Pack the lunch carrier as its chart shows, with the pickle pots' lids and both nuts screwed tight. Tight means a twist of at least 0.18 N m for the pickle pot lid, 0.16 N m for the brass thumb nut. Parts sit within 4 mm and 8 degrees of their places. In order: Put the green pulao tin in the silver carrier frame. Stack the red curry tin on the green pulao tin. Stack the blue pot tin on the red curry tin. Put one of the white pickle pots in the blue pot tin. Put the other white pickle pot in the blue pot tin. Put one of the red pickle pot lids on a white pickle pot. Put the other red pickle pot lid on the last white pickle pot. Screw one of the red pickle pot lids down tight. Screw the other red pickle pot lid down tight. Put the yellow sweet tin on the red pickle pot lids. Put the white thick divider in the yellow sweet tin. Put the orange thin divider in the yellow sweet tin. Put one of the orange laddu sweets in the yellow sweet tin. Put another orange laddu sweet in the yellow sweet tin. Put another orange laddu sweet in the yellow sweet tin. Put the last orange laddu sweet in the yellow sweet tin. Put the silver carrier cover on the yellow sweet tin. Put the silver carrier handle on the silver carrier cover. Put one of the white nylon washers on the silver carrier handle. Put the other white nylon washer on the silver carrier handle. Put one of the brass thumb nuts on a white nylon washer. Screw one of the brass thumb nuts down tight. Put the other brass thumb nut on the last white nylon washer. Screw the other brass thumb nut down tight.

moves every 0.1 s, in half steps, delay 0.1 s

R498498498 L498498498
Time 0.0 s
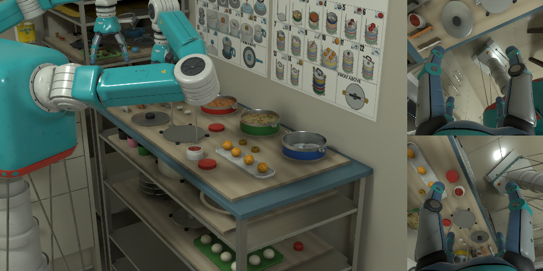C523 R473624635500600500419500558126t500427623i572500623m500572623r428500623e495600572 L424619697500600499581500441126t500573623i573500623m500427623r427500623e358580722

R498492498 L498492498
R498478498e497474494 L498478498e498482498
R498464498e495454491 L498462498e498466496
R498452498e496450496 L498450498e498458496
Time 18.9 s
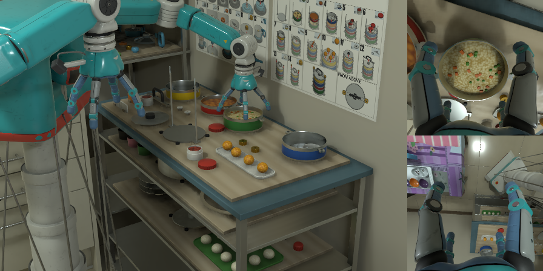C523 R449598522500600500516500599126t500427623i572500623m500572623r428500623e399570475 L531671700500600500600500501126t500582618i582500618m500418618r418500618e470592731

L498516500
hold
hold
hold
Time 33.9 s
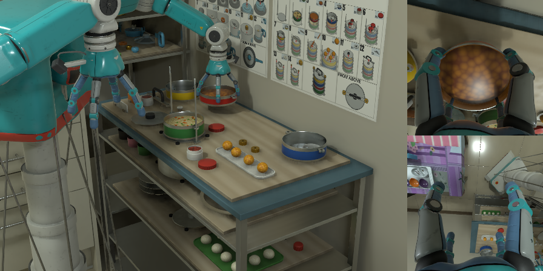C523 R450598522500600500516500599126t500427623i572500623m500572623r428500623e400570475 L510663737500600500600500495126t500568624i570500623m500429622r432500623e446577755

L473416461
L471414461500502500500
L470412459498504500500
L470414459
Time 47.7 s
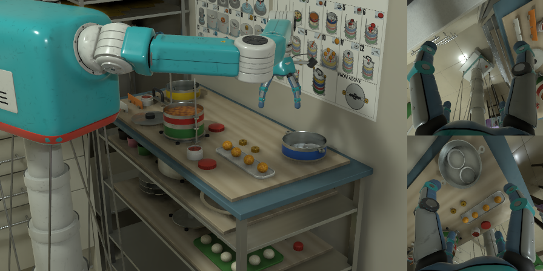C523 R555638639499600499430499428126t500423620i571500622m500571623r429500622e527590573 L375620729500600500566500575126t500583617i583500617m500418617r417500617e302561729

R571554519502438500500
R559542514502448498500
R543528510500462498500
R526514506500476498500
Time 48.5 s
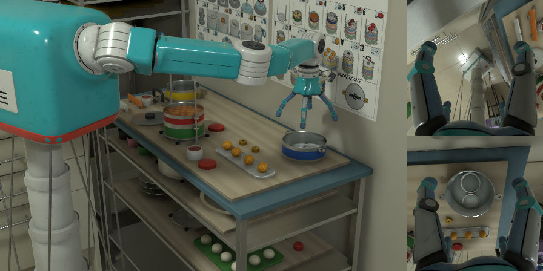C523 R572651643500600500472500404126t500418618i581500618m500582618r419500618e526595586 L375620729500600500566500575126t500583617i583500617m500418617r417500617e302561729

hold
hold
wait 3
R498494498
R498492498
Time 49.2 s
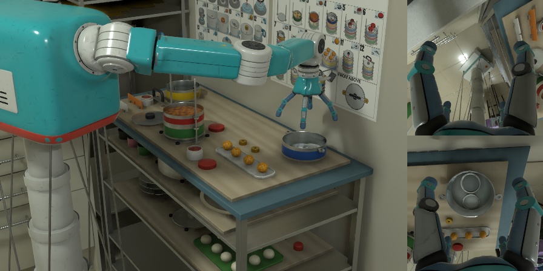C523 R572651643500600500472500404126t500418618i581500618m500582618r419500618e526595586 L375620729500600500566500575126t500583617i583500617m500418617r417500617e302561729

hold
hold
hold
R500512504
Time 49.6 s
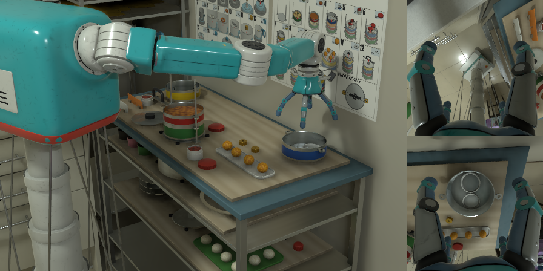C523 R572650643500600500472500404126t500418618i581500618m500582618r419500618e526594586 L375620729500600500566500575126t500583617i583500617m500418617r417500617e302561729

R499532508
R497552510500498500500
R497566512
R497566508
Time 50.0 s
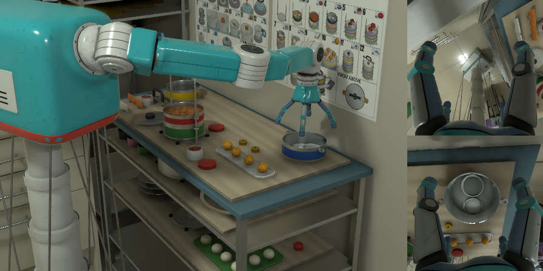C523 R571662646500600500473500404126t500418618i581500618m500582618r419500618e525600590 L375620729500600500566500575126t500583617i583500617m500418617r417500617e302561729

R500556504
R500544502
R498534500
R498516498
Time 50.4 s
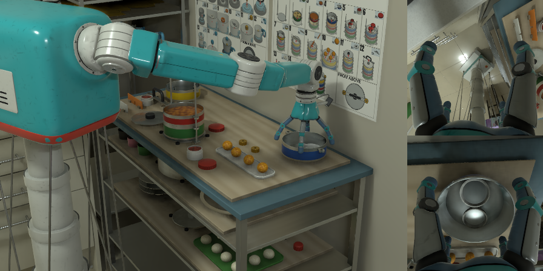C523 R571673647500600500473500404126t500418618i581500618m500582618r419500618e523605594 L375620729500600500566500575126t500583617i583500617m500418617r417500617e302561729

hold
hold
hold
Rt500511505i494500504m500492505r506500504
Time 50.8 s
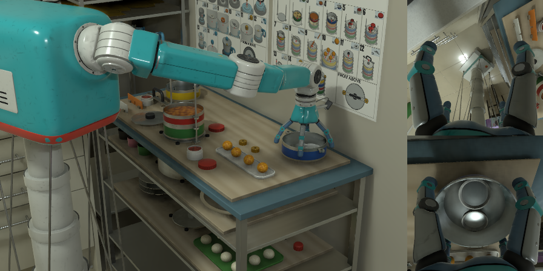C523 R571673647500600500473500404126t500418618i581500618m500582618r419500618e523605594 L375620729500600500566500575126t500583617i583500617m500418617r417500617e302561729

Rt500515505i490500505m500488505r510500505
Ri490500505m500488505r510500505
Rt500504501i490500503m500488502r510500503
Rt500491497i498500501m500497501r505500502
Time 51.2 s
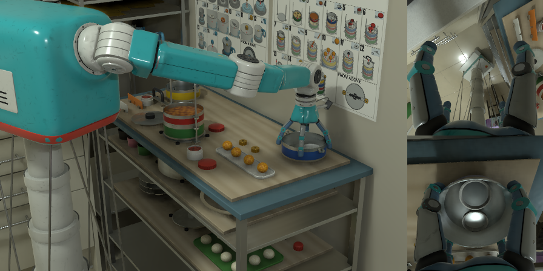C523 R571673647500600500473500404126t500429622i574500622m500572622r427500622e523605594 L375620729500600500566500575126t500583617i583500617m500418617r417500617e302561729

Rt500506503i474500506m500476506r525500506
Rt500525505i452500503m500454503r547500503
Rt500540505i432500495m500434494r566500494
Ri434500494m500435493r566500493
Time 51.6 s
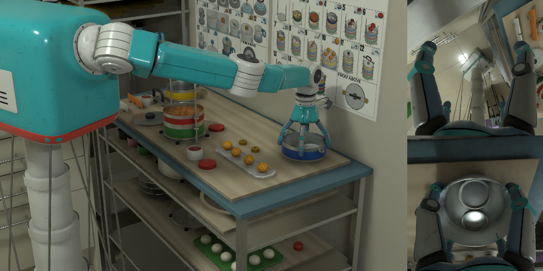C523 R571673647500600500473500404126t500429622i570500622m500569623r431500623e523605594 L375620729500600500566500575126t500583617i583500617m500418617r417500617e302561729

hold
R500490500r564500493
R500472500m500436493
R500456500
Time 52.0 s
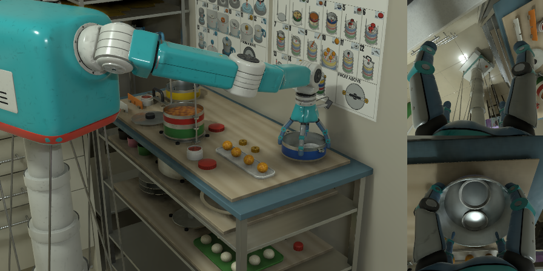C523 R571671647500600500473500404125t500429622i570500623m500568623r432500623e523604594 L375620729500600500566500575126t500583617i583500617m500418617r417500617e302561729

R500454498
R498466498
R500482500
hold
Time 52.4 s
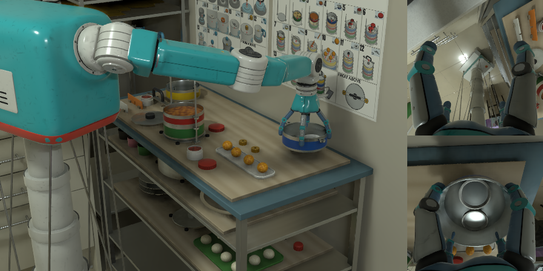C523 R572665647500600500473500404125t500429622i570500623m500568623r432500623e524601592 L375620729500600500566500575126t500583617i583500617m500418617r417500617e302561729

R498494500
hold
hold
Ri435501494r564501493
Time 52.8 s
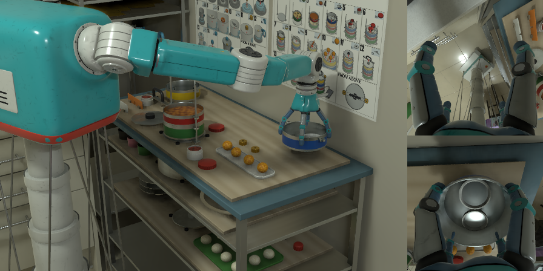C523 R571665647500600500473500404125t500429622i570500623m500568623r432500623e524601592 L375620729500600500566500575126t500583617i583500617m500418617r417500617e302561729

R496494500i435501494r564501493
R484484502i435502494r564502493
R469470507t500535504i435502494r564502493
R453452514i435502494r564502493
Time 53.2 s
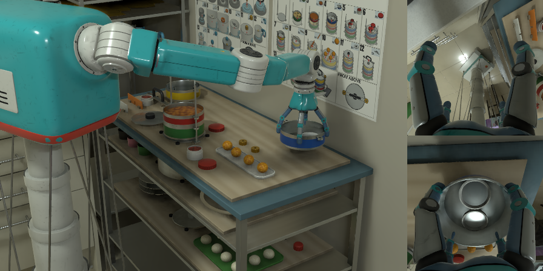C523 R568662648500600500473500404125t500429622i570500623m500568623r432500623e525600589 L375620729500600500566500575126t500583617i583500617m500418617r417500617e302561729

R440442519502498500500i435502494r564502493
R432436520i435502494r564502493
R428434519i435502494r564502493
R428432521i435502494r564502493
